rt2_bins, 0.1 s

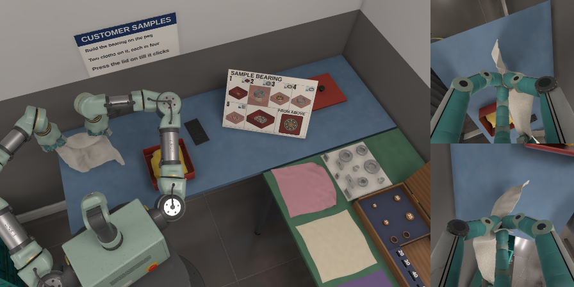R 502 -178 295, 20 -5 -98, -79 58 -19, 2, tips 0 -11 144, 8 3 143, -7 4 142. L 554 -3 300, 20 -6 -98, 98 -6 20, 2, tips 0 10 144, 7 -3 143, -8 -4 143. Base. Camera -461 -34 1560, 43 -32 -84, -59 -81 1

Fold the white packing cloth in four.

0 128 129 128 128 128 128 255 128 128 128 128 128 128 128 128 128 128 129 128 128 128 128 254 128 128 128 128 128 128 128 128 128 128 128 128
